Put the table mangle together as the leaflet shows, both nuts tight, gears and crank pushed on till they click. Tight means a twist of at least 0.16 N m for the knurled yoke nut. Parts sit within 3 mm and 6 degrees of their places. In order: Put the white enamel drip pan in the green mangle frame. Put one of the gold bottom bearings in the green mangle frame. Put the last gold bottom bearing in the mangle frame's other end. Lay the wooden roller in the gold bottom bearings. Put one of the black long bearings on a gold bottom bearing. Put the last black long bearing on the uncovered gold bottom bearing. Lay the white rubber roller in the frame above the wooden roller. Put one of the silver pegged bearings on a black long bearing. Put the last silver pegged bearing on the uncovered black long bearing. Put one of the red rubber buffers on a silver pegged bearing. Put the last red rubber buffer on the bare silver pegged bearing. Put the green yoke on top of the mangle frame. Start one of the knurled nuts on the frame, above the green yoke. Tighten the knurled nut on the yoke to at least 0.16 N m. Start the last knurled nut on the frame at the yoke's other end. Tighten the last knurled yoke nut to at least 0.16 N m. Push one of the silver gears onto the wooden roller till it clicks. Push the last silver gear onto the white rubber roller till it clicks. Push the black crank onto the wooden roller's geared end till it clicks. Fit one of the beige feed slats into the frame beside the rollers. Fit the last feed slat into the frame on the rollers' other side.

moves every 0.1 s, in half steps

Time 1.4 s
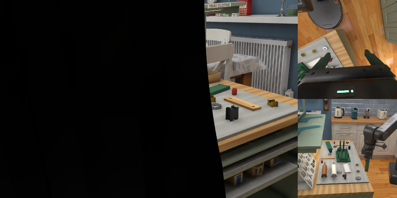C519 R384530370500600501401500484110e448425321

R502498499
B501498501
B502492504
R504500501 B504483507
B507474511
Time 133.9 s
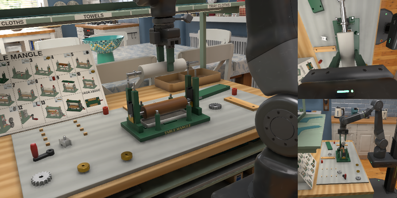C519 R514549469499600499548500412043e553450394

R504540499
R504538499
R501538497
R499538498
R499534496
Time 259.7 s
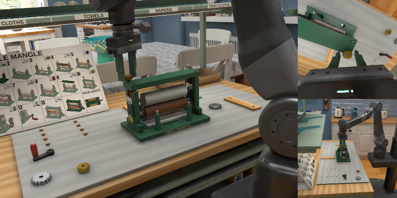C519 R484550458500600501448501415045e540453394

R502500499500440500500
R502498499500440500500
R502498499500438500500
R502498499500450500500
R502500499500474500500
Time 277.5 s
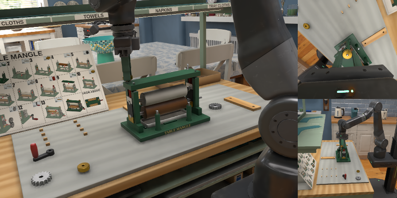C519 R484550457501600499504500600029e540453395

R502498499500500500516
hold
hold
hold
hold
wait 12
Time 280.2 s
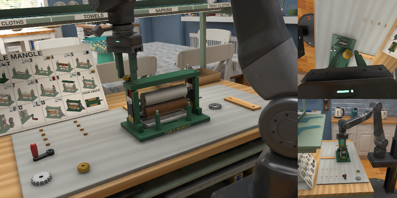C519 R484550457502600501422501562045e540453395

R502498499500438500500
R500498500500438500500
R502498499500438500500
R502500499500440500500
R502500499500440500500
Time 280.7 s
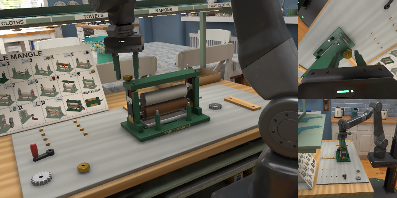C519 R484550457501600502400501509045e540453394

R502498499500438500500
R502498499500438500500
R502498499500438500500
R502500499500438500500
R502498499500438500500
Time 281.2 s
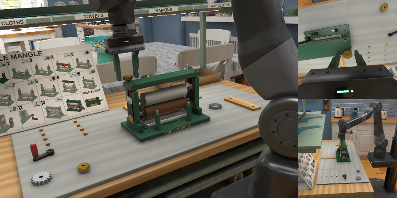C519 R484550457500600502412501453045e540453394

R502498499500438500500
R502498499500438500500
R502500499500438500500
R501500497500438500500
R501498497500438500500
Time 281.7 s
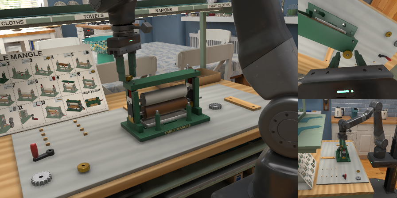C519 R484550458499600501452501412045e540453394

R502498499500438500500
R502498499500440500500
R502498499500450500500
R502498499500474500500
hold
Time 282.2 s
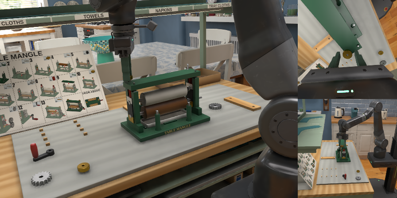C519 R484550458499600501496501400045e540453394

hold
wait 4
R501500497500500500497
hold
R502498499
R502498499501500502497
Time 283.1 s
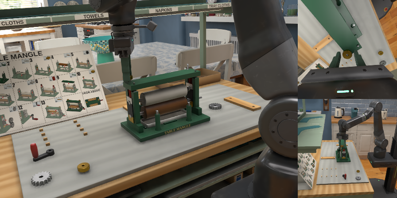C519 R484550458499600501496501400042e540453394

hold
R502498499500500500497
R502498499
R502500499500500500497
hold
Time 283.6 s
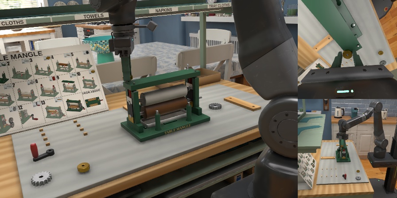C519 R484550458499600501496501400033e540453394

R502498499500500500497
hold
R502498499500500500497
hold
R502498499500500500497
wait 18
R502498499500516500500
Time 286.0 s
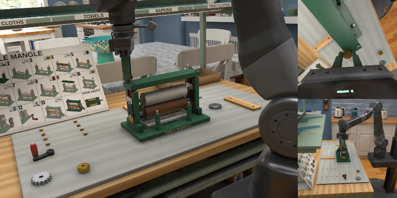C519 R484550458499600501496501400029e540453394

R502498499500546500500
R502498499500570500500
R502498499500578500500
R502498499500580500500
R502498499500580500500
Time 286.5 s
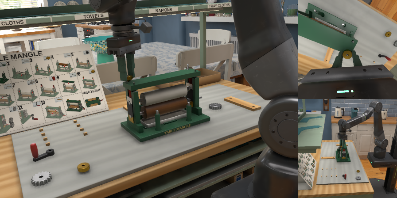C519 R484550457499600501441501420029e540453394

R502498499500580500500
R502498499501580502500
R502498499501580502500
R502498499500580500500
R502498499500580500500
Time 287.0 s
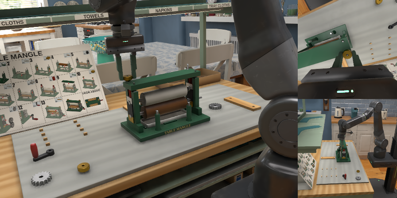C519 R484550457500600502402501481029e540453394

R502498499500580500500
R502498499500580500500
R502498499500580500500
R502498499500580500500
R502498499500580500500
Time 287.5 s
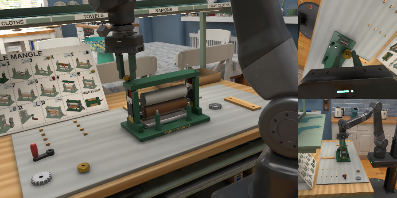C519 R484550457501600501415501553029e539453395

R502498499500580500500
R502498499500580500500
R502498499500580500500
R502498499500580500500
R502498499500580500500
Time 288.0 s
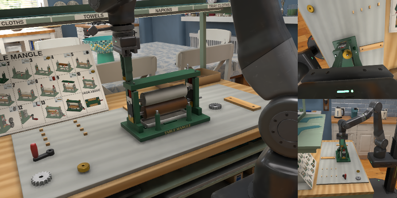C519 R484550457502600500474501597029e539453395

R502498499500564500500
R502498499500534500500
hold
hold
R502498499500500500516
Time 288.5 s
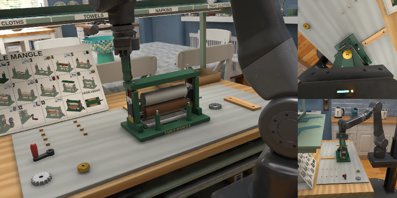C519 R484550457501600499504501600029e539453395

hold
hold
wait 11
R502500499500500500497
hold
hold
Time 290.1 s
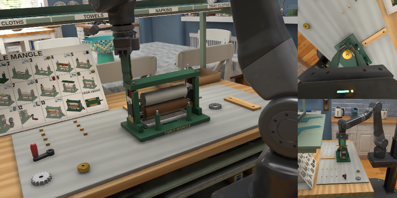C519 R484550458502600499504501600045e539453395

hold
R504498499501500502497
hold
R501498497500500500497
hold
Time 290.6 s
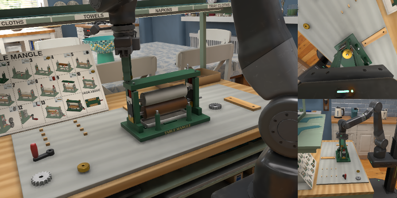C519 R484550457501600499504501600036e540453395

R502498499500500500497
hold
R502498499500500500497
hold
R502500499500500500497
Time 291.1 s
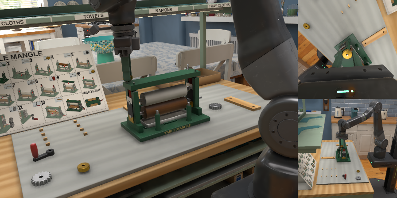C519 R484550457501600499504501600030e539453395

hold
R502500499500500500497
hold
hold
hold
hold
R502498499
hold
hold
hold
hold
hold
hold
hold
hold
hold
R502498499500500500516
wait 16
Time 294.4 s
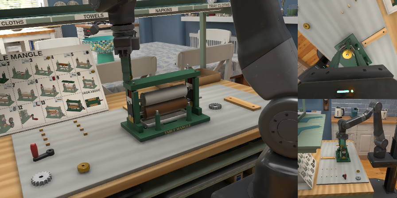C519 R484550457501600499504501600045e539453395

R502500499500488500500
R502500499500464500500
R501498497500446500500
R501498497500438500500
R502498499501438502500
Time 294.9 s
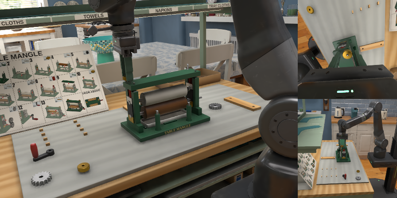C519 R484550457502600500464501593045e539453395

R502498499499438503500
R504498499500438500500
R502500499500438500500
R502500499500438500500
R502498499500438500500
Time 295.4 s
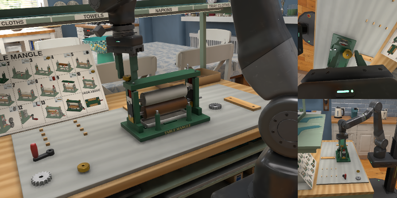C519 R484550457501600500419501558045e539453395

R502498499500438500500
R502498499500438500500
R502500499500440500500
R501500497500440500500
R501498497500438500500
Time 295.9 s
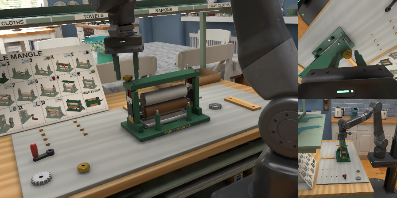C519 R484550457501600501400501504045e539453395

R502498499498438501500
R502498499498438501500
R502500499500438500500
R502498499500438500500
R502498499500438500500
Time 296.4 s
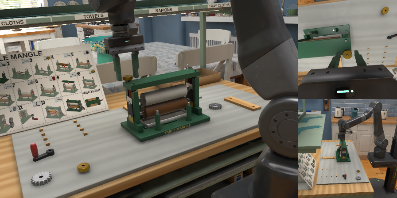C519 R484550457500600500414501448045e539453395

R502498499500438500500
R502498499500438500500
R502498499500438500500
R502500499501438502500
R502500499501438502500
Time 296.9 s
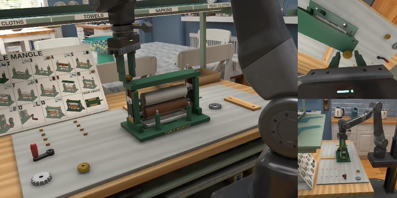C519 R484550458500600501457500410045e540453395

R504498499500440500500
R502498499500440500500
R502498499500450500500
R502500499500474500500
R501500497
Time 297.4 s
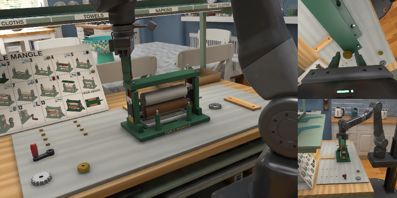C519 R484550458500600500496500400045e540453395

hold
R502498499500500500500
R502498499
hold
hold
R502498499500500500497
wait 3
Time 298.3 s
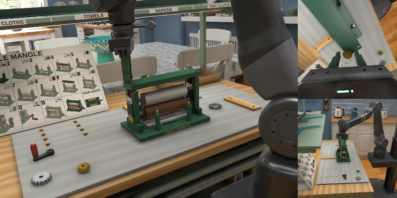C519 R484550458500600500496500400042e540453395

hold
R502498499500500500497
hold
R502500499500500500497
hold
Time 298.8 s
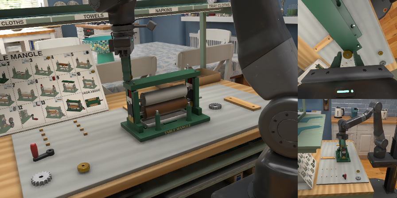C519 R484550458500600500496500400036e539453395

R501498497500500500497
hold
R502498499501500502497
hold
R504500499500500500497
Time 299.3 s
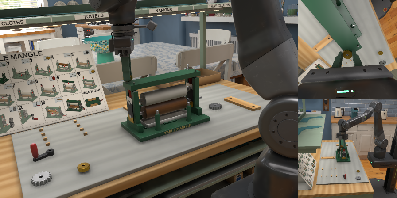C519 R484550458499600500496500400030e540453395

hold
R502500499500500500497
hold
hold
hold
R502498499500500500497
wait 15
R502498499500506500500
R502498499500518500500
R502498499500528500500
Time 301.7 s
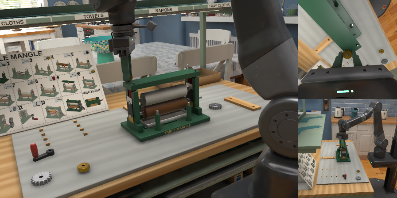C519 R484550458499600500487500401029e540453395

R502498499500532500500
R502498499500532500500
R502498499500530500500
R502498499500530500500
R502498499500530500500
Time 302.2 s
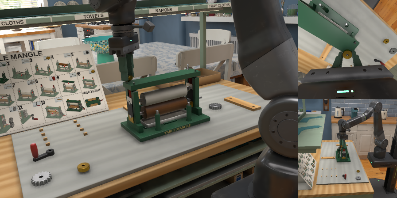C519 R484550457500600500459500409029e540453395

R502498499500532500500
R502498499500532500500
R502498499500530500500
R502498499500530500500
R502498499500530500500
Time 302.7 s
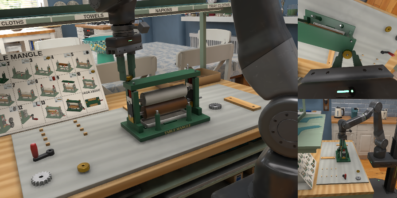C519 R484550457500600500435500424029e540453395

R502498499500532500500
R502498499500532500500
R502498499500530500500
R502498499500530500500
R502498499500530500500
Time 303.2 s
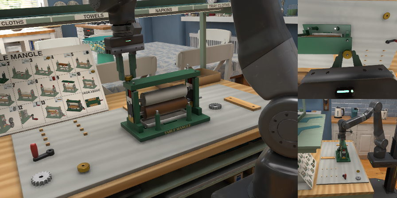C519 R484550457500600500416500446029e540453395

R502498499500526500500
hold
hold
hold
R502498499502514499500
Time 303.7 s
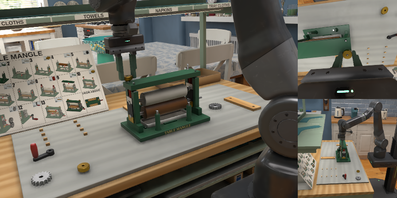C519 R484550457500600500411500455029e540453395

R502498499502544499500
R502498499500566500500
R502498499500574500500
R502498499500574500500
R502498499500574500500
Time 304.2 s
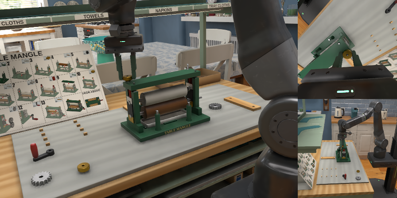C519 R484550457501600500401500515029e540453395

R502498499500574500500
R502498499500574500500
R502498499500574500500
R502498499499574498500
R502498499499576498500
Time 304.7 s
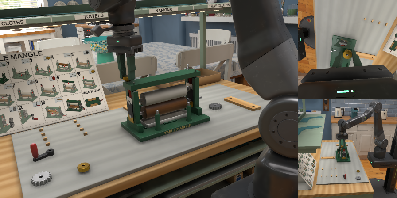C519 R484550457501600500433501575029e539453395

R502500499500576500500
R502500499502574499500
R502500499502574499500
R502498499500574500500
R502498499500560500500
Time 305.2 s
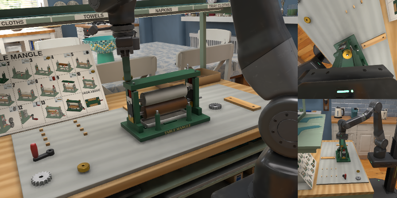C519 R483550457501600499496501600029e539453395

R502498499500532500500
hold
hold
R502498499500500500516
hold
hold
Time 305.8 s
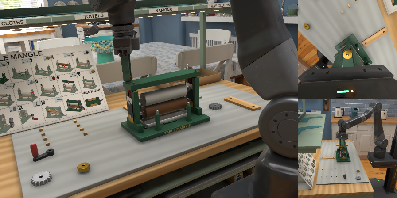C519 R483550457501600499505501600033e539453395

hold
hold
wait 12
R502500499500488500500
R502500499500464500500
R502498499500446500500
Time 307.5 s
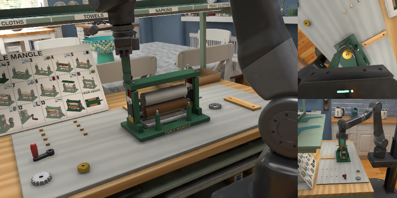C519 R484550458502600499492501600045e539453395

R501498497500438500500
R501498497501438502500
R504498499499438503500
R504498499498438501500
R502500499500438500500
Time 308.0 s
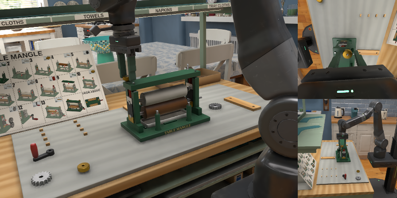C519 R484550457501600499439501579045e539453395

R500500500500438500500
R502498499500438500500
R502498499500438500500
R501498497500438500500
R501498497500440500500
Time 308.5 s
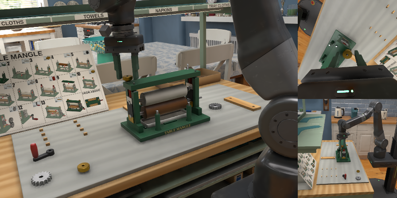C519 R484550457501600500405501532045e539453395

R502498499500440500500
R504498499500438500500
R504500499500438500500
R502500499500438500500
R500498500500438500500
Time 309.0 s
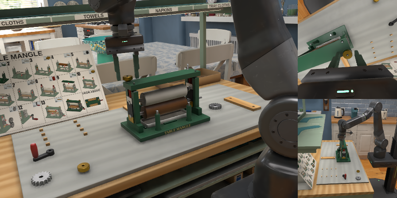C519 R484550457501600501403501475045e539453395

R500498500498438501500
R502498499498438501500
R504500499500438500500
R502498499501438502500
R502498499501438502500
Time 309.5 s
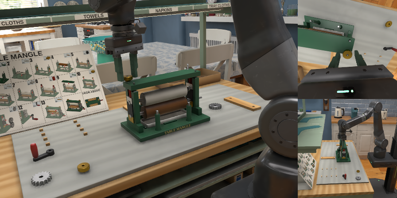C519 R484550457500600501433501426045e539453395

R502498499500438500500
R502500499500438500500
R502500499500440500500
R502498499500440500500
R502498499500450500500
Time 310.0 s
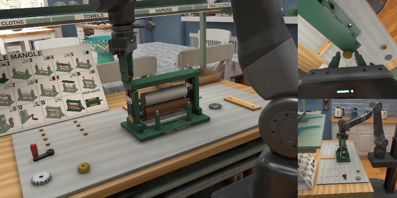C519 R484550458500600500484500401045e540453395

R502498499500474500500
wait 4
R501500497
hold
hold
hold
R502498499500500500497
hold
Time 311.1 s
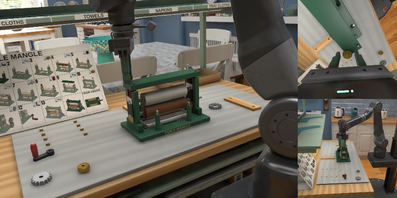C519 R484550458500600500495500400045e539453395

hold
hold
R502498499500500500497
hold
R502500499501500502497
